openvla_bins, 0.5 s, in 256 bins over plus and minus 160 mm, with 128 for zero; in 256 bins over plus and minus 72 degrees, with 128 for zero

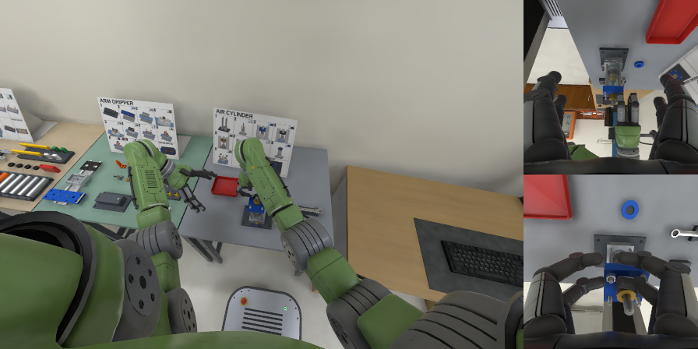R -37 76 795, 0 58 81, 100 6 -4, 15, tips 18 -16 131, 18 15 131, -18 15 130, -18 -15 131. L -217 66 738, 64 53 56, 15 -80 58, 126, tips 18 74 147, 18 -74 147, -18 -74 147, -18 74 147. Base. Camera 839, 0 -59 -81

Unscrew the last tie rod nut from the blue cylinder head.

128 128 128 128 128 128 0 128 133 128 128 122 128 128 127 128 128 129 128 128 128 128 128 128 128 255 128 128 128 128 128 128 128 128 128 128 128 128 128 128 128
